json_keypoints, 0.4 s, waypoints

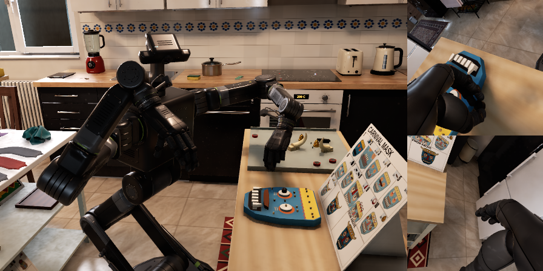R 380 -349 291, 0 0 -100, 100 0 0, 96, tips 15 -12 123, 21 106 124, 4 106 125, -13 107 122, -28 104 102. L 420 151 82, -1 0 -100, 3 100 0, 11, tips 15 -33 124, 24 -59 125, 6 -59 125, -10 -43 56, -22 -41 51. Base. Camera 915 -985 651, -54 77 -34, 82 57 -3
{"right": {"points": [379.5, -348.9, 411.1, 321.9, -348.8, 290.9, 437.9, -349.1, 291.4], "thumb": [15.0, -12.0, 123.1], "index": [21.1, 105.6, 124.2], "middle": [4.0, 106.2, 125.3], "ring": [-12.5, 106.7, 121.6], "little": [-28.2, 104.4, 102.2]}, "left": {"points": [420.3, 151.4, 202.0, 420.0, 166.8, 82.0, 419.2, 136.1, 82.0], "thumb": [15.4, -33.4, 124.1], "index": [23.9, -59.3, 125.0], "middle": [5.6, -59.0, 124.6], "ring": [-10.2, -43.0, 56.5], "little": [-21.9, -41.2, 51.2]}, "base": [0.0, 0.0, 0.000]}

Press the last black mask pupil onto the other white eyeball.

{"right": {"points": [379.5, -349.0, 411.0, 322.0, -348.8, 290.8, 438.0, -349.1, 291.3]}, "left": {"points": [493.4, 54.7, 199.8, 494.3, 64.4, 79.8, 493.2, 44.5, 79.8], "thumb": [15.4, -41.1, 121.8], "index": [23.1, -55.8, 124.0], "middle": [5.9, -55.2, 123.1], "ring": [-10.7, -43.4, 55.9], "little": [-21.8, -42.1, 51.1]}, "base": [0.0, -0.1, 0.000]}
